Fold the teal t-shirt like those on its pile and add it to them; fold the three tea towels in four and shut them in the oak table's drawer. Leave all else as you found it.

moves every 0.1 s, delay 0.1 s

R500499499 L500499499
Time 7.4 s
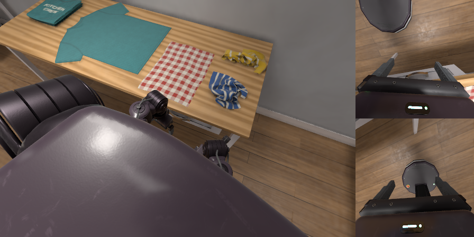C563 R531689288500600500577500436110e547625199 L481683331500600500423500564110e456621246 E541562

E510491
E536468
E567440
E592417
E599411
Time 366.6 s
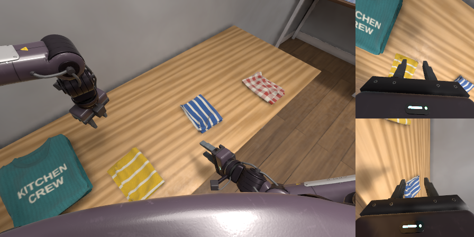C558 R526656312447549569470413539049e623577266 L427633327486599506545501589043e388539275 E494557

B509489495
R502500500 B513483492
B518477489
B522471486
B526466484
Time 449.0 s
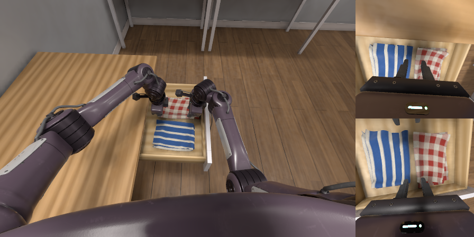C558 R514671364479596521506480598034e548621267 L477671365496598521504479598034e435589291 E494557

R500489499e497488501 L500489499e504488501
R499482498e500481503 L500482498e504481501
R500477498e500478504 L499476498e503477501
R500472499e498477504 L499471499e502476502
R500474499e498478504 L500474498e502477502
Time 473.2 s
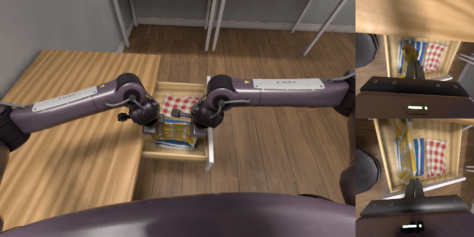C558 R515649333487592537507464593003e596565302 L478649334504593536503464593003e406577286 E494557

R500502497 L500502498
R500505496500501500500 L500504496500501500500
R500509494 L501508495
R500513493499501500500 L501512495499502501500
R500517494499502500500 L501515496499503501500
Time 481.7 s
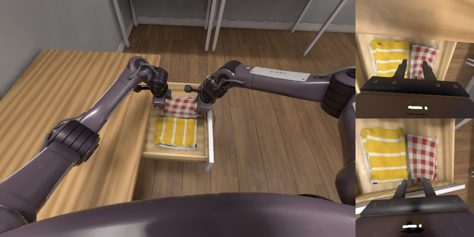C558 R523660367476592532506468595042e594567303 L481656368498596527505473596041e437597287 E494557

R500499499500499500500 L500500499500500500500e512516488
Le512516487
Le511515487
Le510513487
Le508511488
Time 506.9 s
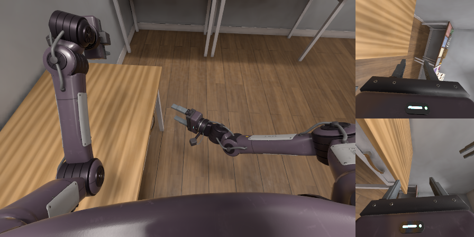C558 R495655354417510555489401502078e597593287 L435591381493566575493425566048e439612271 E494557

hold
hold
hold
hold
hold
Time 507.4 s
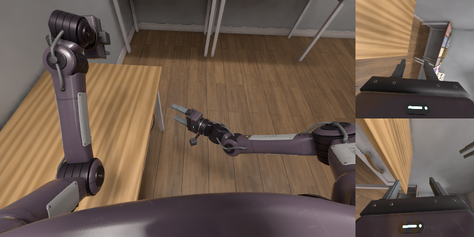C558 R495655354417510555489401502078e597593287 L435591381493566575493425566048e439612271 E494557

hold
hold
hold
hold
hold
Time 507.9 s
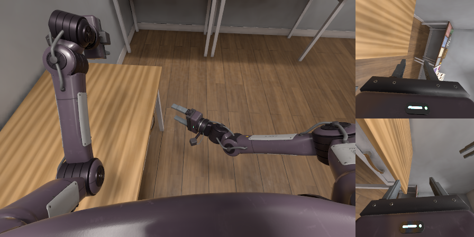C558 R495655354417510555489401502078e597593287 L435591381493566575493425566048e439612271 E494557

done
